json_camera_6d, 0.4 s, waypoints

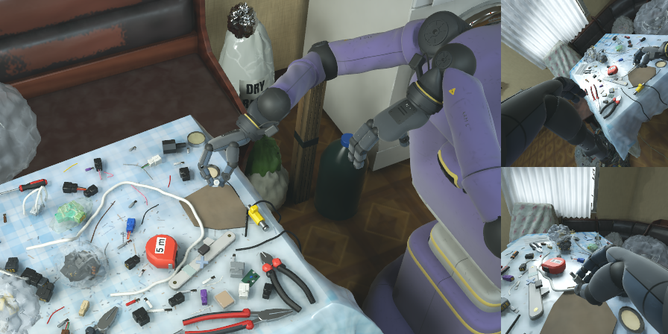R -72 27 1633, -16 98 11, -98 -15 -12, 6, tips 17 29 105, 26 51 106, 7 51 106. L 232 -31 1376, -4 67 74, 90 -30 32, 83, tips 17 11 104, 26 -92 107, 7 -92 107. Camera 1315, 4 -67 -74
{"right": {"position": [-0.072, 0.027, 1.633], "rotation": [0.105, 0.131, -0.986, -0.981, -0.148, -0.124], "gripper": 0.006, "thumb": [0.017, 0.029, 0.105], "index": [0.026, 0.051, 0.106], "middle": [0.007, 0.051, 0.106]}, "left": {"position": [0.232, -0.031, 1.376], "rotation": [-0.442, -0.675, 0.591, 0.896, -0.304, 0.323], "gripper": 0.083, "thumb": [0.017, 0.011, 0.104], "index": [0.026, -0.092, 0.107], "middle": [0.007, -0.092, 0.107]}}

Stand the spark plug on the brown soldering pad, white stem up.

{"right": {"position": [-0.070, 0.016, 1.642], "rotation": [0.042, -0.145, -0.989, -0.975, -0.223, -0.008], "gripper": 0.000, "thumb": [0.020, 0.050, 0.097], "index": [0.026, 0.037, 0.099], "middle": [0.007, 0.043, 0.103]}, "left": {"position": [0.232, -0.031, 1.376], "rotation": [-0.442, -0.675, 0.591, 0.896, -0.303, 0.324], "gripper": 0.083, "thumb": [0.017, 0.011, 0.104], "index": [0.026, -0.092, 0.107], "middle": [0.007, -0.092, 0.107]}}
